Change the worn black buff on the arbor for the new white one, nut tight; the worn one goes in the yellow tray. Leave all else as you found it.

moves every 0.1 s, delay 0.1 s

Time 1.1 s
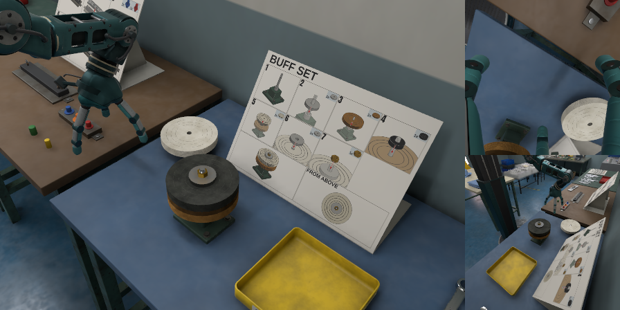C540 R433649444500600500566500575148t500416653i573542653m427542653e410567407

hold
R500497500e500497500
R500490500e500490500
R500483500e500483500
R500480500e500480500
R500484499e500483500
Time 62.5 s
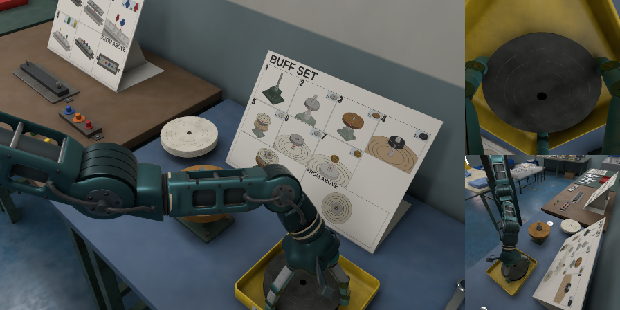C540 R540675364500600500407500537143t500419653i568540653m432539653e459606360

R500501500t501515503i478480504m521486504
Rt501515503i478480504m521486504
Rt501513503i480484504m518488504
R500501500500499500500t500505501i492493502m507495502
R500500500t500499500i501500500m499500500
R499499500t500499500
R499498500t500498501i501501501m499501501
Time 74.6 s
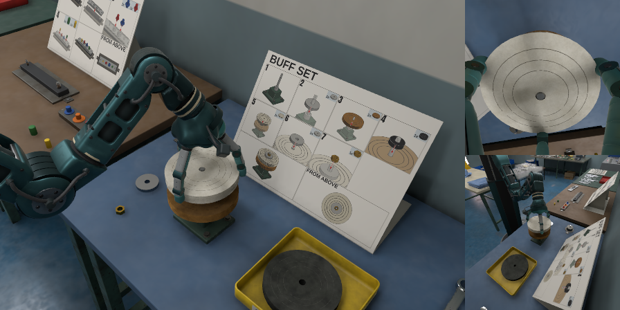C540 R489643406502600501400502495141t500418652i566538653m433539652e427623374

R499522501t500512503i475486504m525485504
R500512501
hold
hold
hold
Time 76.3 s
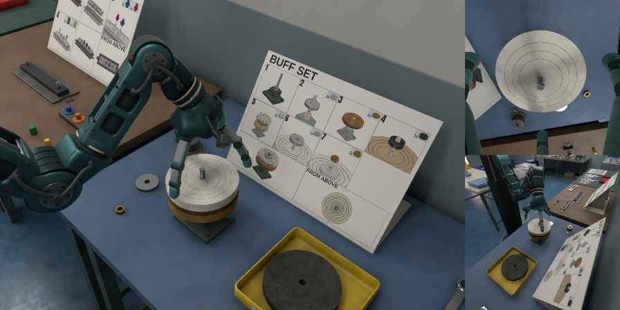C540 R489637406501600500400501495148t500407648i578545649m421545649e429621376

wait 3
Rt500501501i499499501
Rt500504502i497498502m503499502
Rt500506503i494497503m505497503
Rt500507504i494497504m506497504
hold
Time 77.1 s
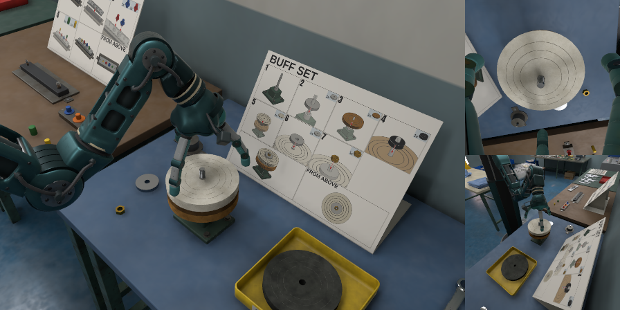C540 R489636406501600500400501495148t500412650i577544650m423544650e429621376

hold
hold
hold
R494500505500499500500t500503500i497498500m503498500
R486500511500498500500t500508500i492495500m508496500
R476500519500496500500t500511500i490494500m510494500
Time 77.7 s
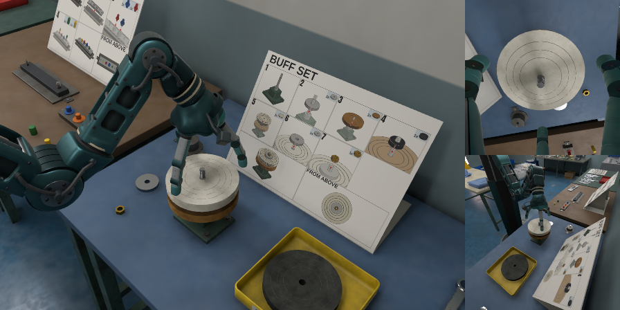C540 R489636406501600500400501495148t500416653i573542653m427542652e429621376

R468500525500494500500t500510500i491495500m510494500
R461500530500495500500t500508500i491495500m510494500
R457501534500497501500t500505500i491495500m510494500
R454503535500501501500t500505500i491495500m510494500
R456506533500506501500t500506500i491495500m510494500
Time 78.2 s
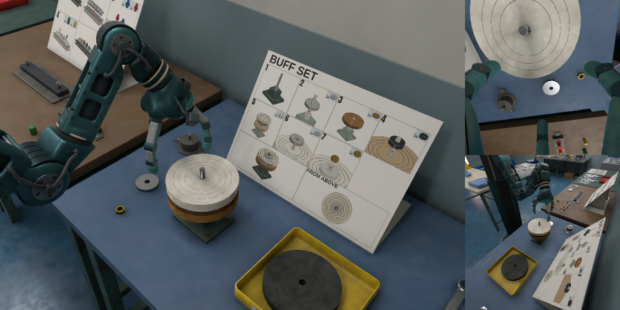C540 R471637419501600500401501487119t500431653i558534653m443533653e420623381

R462519528500513500500t500507500i491495500m510494500
R471534522500518500500t500508500i491495500m510494500
R483548513500516500500t500508500i490494500m510494500
R493553506500512501500t500508499i490494499m510494495
R498551501500508501500t500508499i490494494m510494490
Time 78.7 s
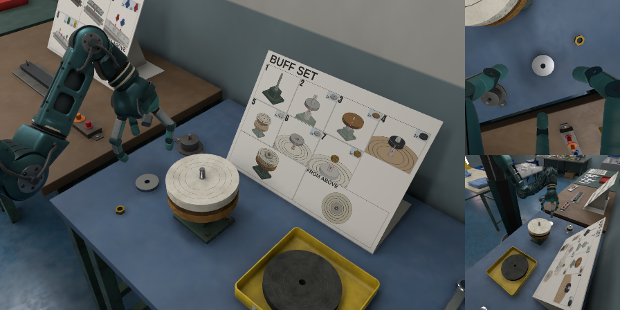C540 R454649432501600500400501509090t500441653i545526653m457525653e409626384

R499543500501506500500t500509500i490494490m508496491
R500532500501504500500t500510499i495497493m504498493
R500521500500503500500t500512494i496498493m502499496
R500510500t500512489i498499496
R500503500t500509495i495497496m504497497
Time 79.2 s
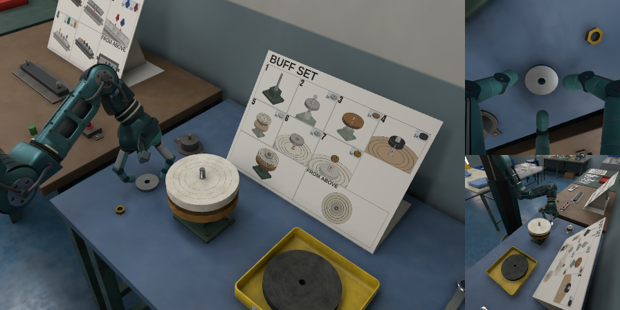C540 R453669432500600500402500519062t500456651i532519644m469518642e406629380

Rt500511499i485492492m514492493
Rt500500499i500500499m499500500
Rt500503496i498499499m502499499
Rt500496496i508505503m492504503
Rt500499497i505503502
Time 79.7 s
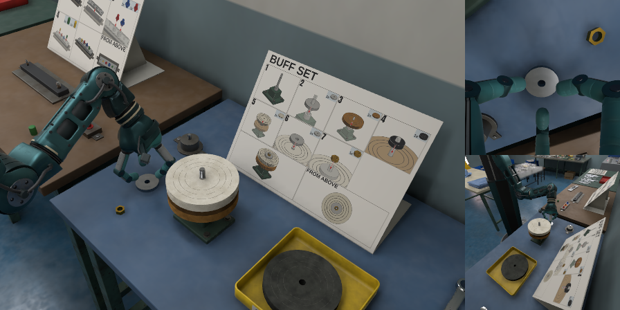C540 R453670432500600500402500519046t500466643i526515638m474515639e406629380

hold
R500506500m498501501
R501513500
R501518500
R501518501
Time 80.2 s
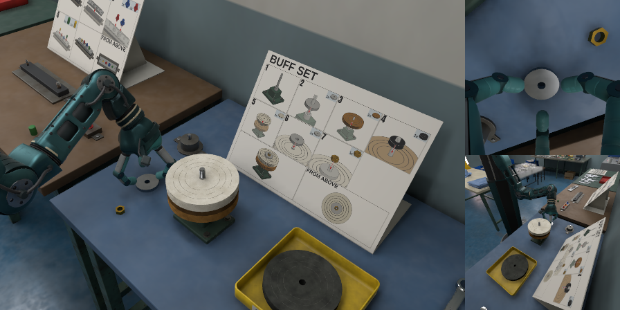C540 R454673432500600499402500519053t500465640i531518640m470518640e406629379

R500516501
R500513500
R500508500
R500503500501500500500
Rt500499500
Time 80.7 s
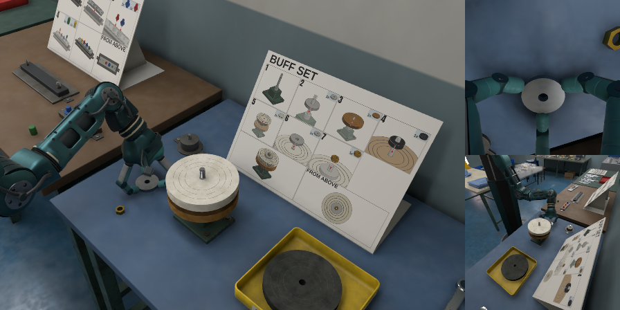C540 R454679433500600500402500519053t500465640i531518640m470518640e405629379

R500502500500500500500
Ri498499498m501499498
R500503500t500500499i495497496m504498496
hold
R499504500t500501500i499499500m501499500
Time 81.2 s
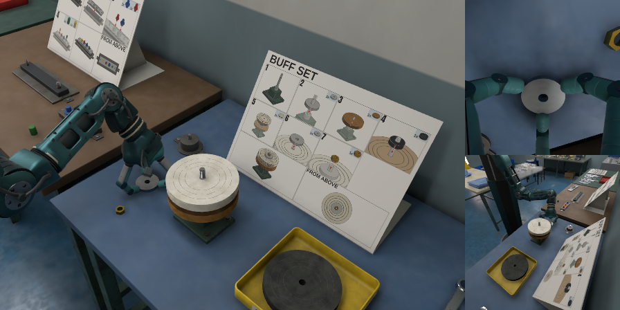C540 R454680433501600500402501519051t500465639i529517638m471517638e405629378

R499504500t500506499i494496498m506496498
Rt500510497i488493495m512493495
Rt500512496i485491493m515491493
hold
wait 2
R499502499
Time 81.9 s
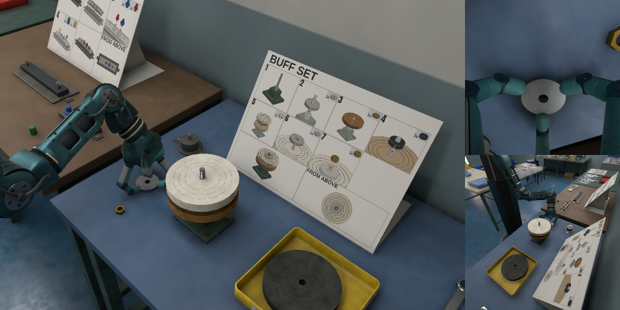C540 R454680433501600500402501519047t500468638i528516637m473516637e405629378

R499498499e500495499
R499492499e500489499
R500483500e500482500
R500476500e500479500
R500470500e500477501
R500473500e500478501
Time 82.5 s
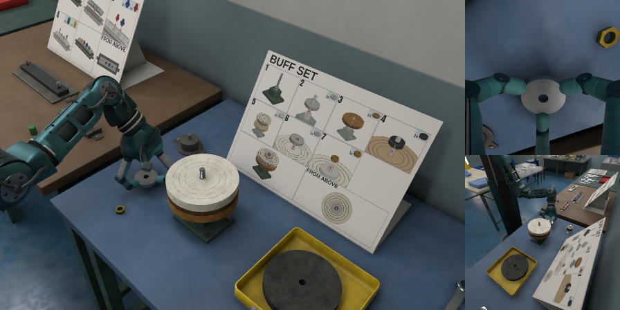C540 R454674433500600500402500519047t500468638i528516638m473516638e405623378

R500477500e500478500
R500479500e500478500
R500478500e500478500
R500477500e500478500
R500477500e500478500
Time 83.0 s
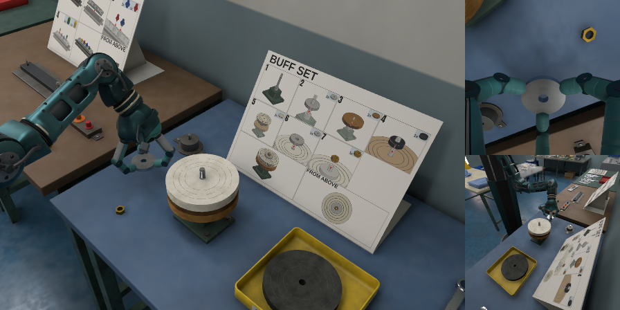C540 R454662433500600500402500519047t500468638i528516638m473516638e405612378

R500478500e500478500
R500478500e500478500
R500477500e500478500
R500478500e500478500
R500478500e500478500
